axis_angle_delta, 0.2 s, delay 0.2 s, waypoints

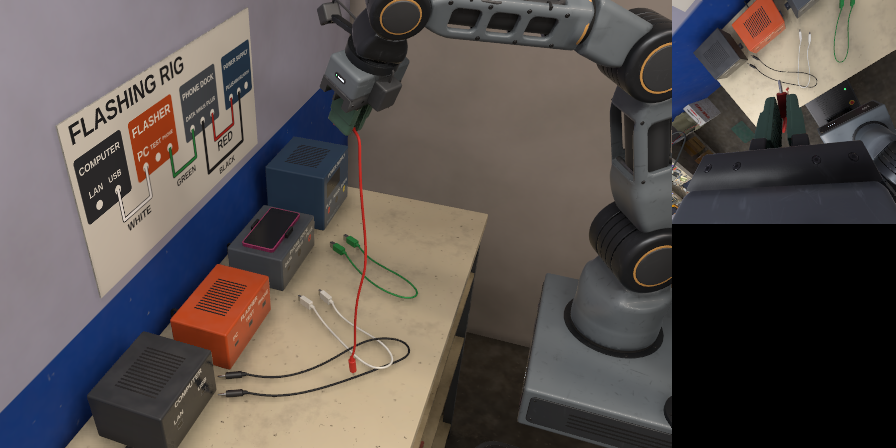R 479 167 480, 36 -16 -92, -42 -91 0, 10. Base. Camera 207 938 871, 29 -77 -57, -94 -35 0

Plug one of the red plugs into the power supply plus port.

position: 0.0 0.0 -0.1; rotation: -0.05 -0.03 -1.00 0.1; gripper: 0.0
base: 0.0 0.0 0.0
